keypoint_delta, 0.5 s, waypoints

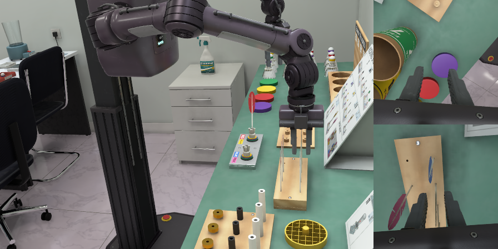R 256 517 987, 0 100 -2, 96 0 -27, 24. L 289 413 1510, 0 100 0, -98 0 -21, 36. Camera 618, -4 38 92, 99 11 0

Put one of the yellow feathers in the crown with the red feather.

R500500500524500493478500506 L500500500
